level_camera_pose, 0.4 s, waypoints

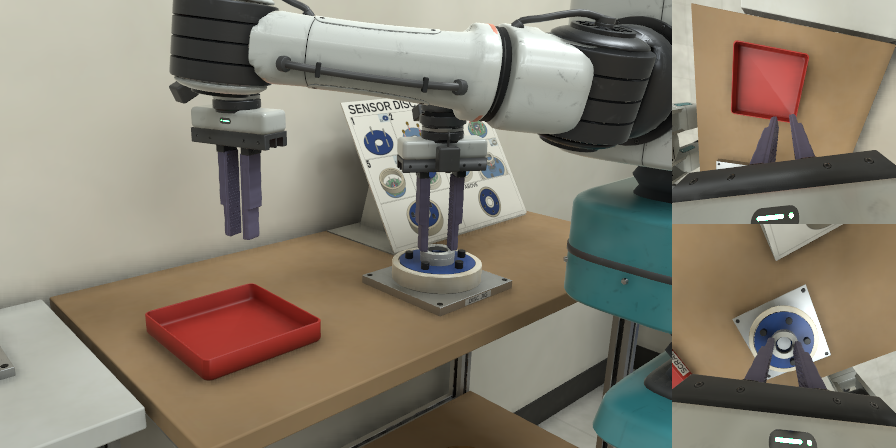R 161 322 976, 0 100 0, 99 0 12, 36. L -132 264 865, 0 100 0, -84 0 54, 22. Base. Camera 1236, 0 29 96, 100 0 0
R540581494500600500599500512036 L467566466500600500416500554022 B500500500

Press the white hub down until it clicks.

R545568489500600500599500511076 L467566466500600501416500554022
